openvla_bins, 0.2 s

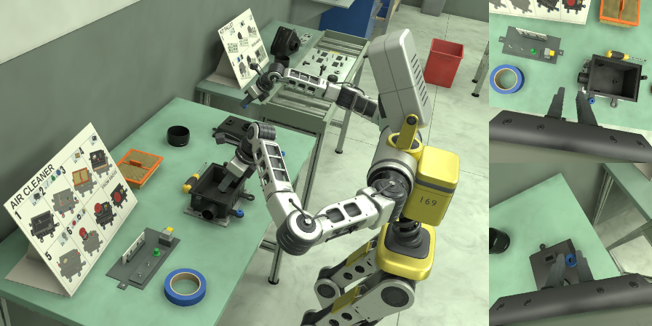R 3 -242 2065, -55 46 70, 57 -41 71, 21. L -55 58 1451, -47 63 62, 38 -48 79, 23. Base. Camera 1075, 11 -82 -56

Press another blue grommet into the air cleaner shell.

132 151 99 129 116 120 26 111 124 148 125 150 143 44 128 128 128
